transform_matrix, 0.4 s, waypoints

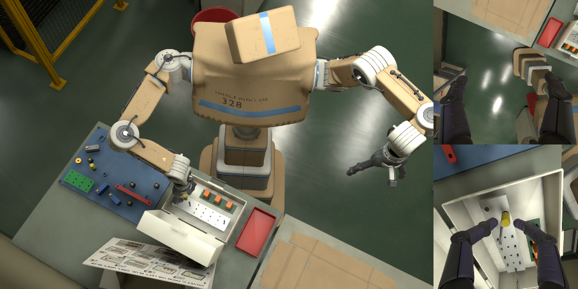R 345 -224 93, 0 0 -100, -75 66 0, 25, tips 0 -21 146, 0 21 146. L 378 374 517, 0 0 -100, 0 -100 0, 126, tips 0 75 146, 0 -74 147. Base. Camera 882 -37 1718, -43 -5 -90, -8 100 -1
right matrix: -0.661 -0.750 -0.003 0.345 -0.750 0.661 0.001 -0.224 0.002 0.003 -1.000 0.093; gripper: 0.025; thumb: 0.000 -0.021 0.146; index: 0.000 0.021 0.146
left matrix: 1.000 0.000 -0.002 0.378 0.000 -1.000 -0.001 0.374 -0.002 0.001 -1.000 0.517; gripper: 0.126; thumb: 0.000 0.075 0.146; index: 0.000 -0.074 0.147
base: 0.000 0.000 0.000

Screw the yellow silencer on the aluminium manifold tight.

right matrix: 0.037 -0.999 -0.003 0.344 -0.999 -0.037 0.002 -0.225 -0.002 0.003 -1.000 0.093; gripper: 0.017; thumb: 0.000 -0.017 0.146; index: 0.000 0.017 0.146
left matrix: 1.000 0.000 -0.001 0.378 0.000 -1.000 -0.001 0.374 -0.001 0.001 -1.000 0.517
